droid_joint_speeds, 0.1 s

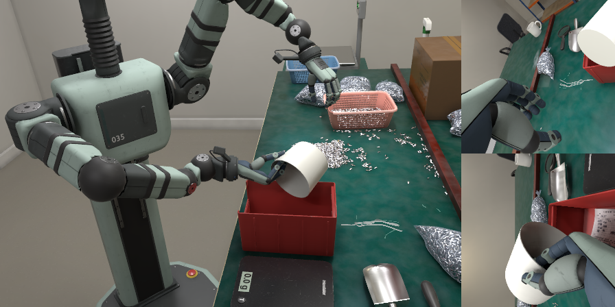R joints 85 -8 59 99 -34 53 42, 412 276 970, 20 90 40, 73 14 -67, 0, tips 13 32 105, 17 42 105, 3 41 105, -10 42 103. L joints 155 7 -83 118 -65 -17 -35, 330 488 1035, 0 0 -100, -100 -8 0, 36, tips 13 -15 104, 18 -64 106, 4 -63 105, -10 -64 102. Torso joints 672. Camera 1104 -302 1487, -74 46 -48, 56 82 -8

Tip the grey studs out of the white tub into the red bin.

[-0.12, -0.05, -0.31, -0.13, -0.72, -0.16, -0.15, 1.00, 0.000, 0.000, 0.000, 0.000, 0.000, 0.000, 0.000, 0.000, 0.000, 0.000, 0.000, 0.000, 0.00, 0.00, 0.00, 0.00, 0.00, 0.00, 0.00, 0.55, 0.000, 0.000, 0.000, 0.000, 0.000, 0.000, 0.000, 0.000, 0.000, 0.000, 0.000, 0.000, 0.000]
